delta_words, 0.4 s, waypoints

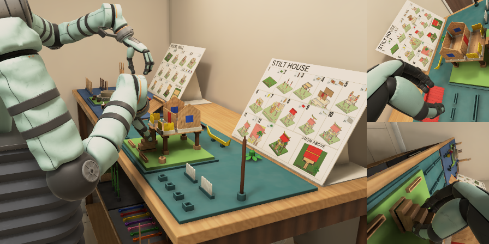R -103 321 950, 43 88 22, -44 -2 90, 23, tips 13 21 104, 18 57 105, 3 56 106. L -146 161 1152, 0 100 -1, -97 0 24, 30, tips 13 -18 105, 18 -61 105, 4 -61 106. Base. Camera 388, 0 28 96, 100 0 0

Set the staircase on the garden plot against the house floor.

R down 4 tipaway 0 close 15t501510498i500495499m500496499 L right 0 ccw 1 open 1t500500500i500500500m500500500 B500501500
